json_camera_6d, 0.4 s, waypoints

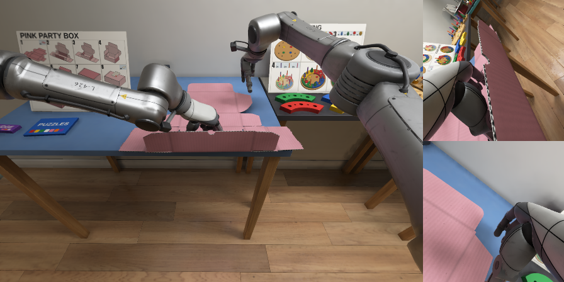R 138 -240 755, 0 78 62, 0 -62 78, 76, tips 6 -29 124, 17 79 124, 7 47 80, -11 43 71. L -23 -12 582, -5 55 84, -98 12 -14, 74, tips 9 10 133, 16 -112 134, 6 -47 80, -11 -44 72. Base. Head 0 41. Camera 1205, 0 -75 -66
{"right": {"position": [0.138, -0.240, 0.755], "rotation": [-1.000, 0.000, -0.005, -0.004, -0.622, 0.783], "gripper": 0.076, "thumb": [0.006, -0.029, 0.124], "index": [0.017, 0.079, 0.124], "middle": [0.007, 0.047, 0.080], "ring": [-0.011, 0.043, 0.071]}, "left": {"position": [-0.023, -0.012, 0.582], "rotation": [0.175, 0.828, -0.532, -0.983, 0.118, -0.138], "gripper": 0.074, "thumb": [0.009, 0.010, 0.133], "index": [0.016, -0.112, 0.134], "middle": [0.006, -0.047, 0.080], "ring": [-0.011, -0.044, 0.072]}, "base": [0.000, 0.000, 0.000], "head": [-0.001, 0.721]}

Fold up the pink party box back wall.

{"right": {"position": [0.138, -0.240, 0.755], "rotation": [-1.000, 0.000, -0.005, -0.004, -0.622, 0.783], "gripper": 0.076, "thumb": [0.006, -0.032, 0.123], "index": [0.017, 0.078, 0.124], "middle": [0.007, 0.047, 0.080], "ring": [-0.010, 0.043, 0.071]}, "left": {"position": [-0.023, -0.007, 0.585], "rotation": [0.172, 0.851, -0.496, -0.983, 0.118, -0.139], "gripper": 0.073, "thumb": [0.009, 0.010, 0.133], "index": [0.016, -0.113, 0.134], "middle": [0.006, -0.047, 0.080], "ring": [-0.011, -0.044, 0.072]}, "base": [0.000, 0.000, 0.000], "head": [-0.001, 0.721]}
